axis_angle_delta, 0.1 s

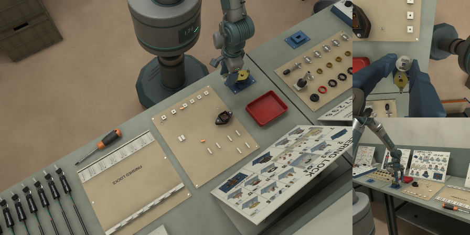R 476 -144 78, -8 3 -100, -86 50 8, 35. Camera 792 -682 964, -33 28 -90, 72 69 -5

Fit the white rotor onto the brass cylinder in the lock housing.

position: 1.9 4.2 0.7; rotation: 0.05 0.01 1.00 12.7; gripper: 2.9
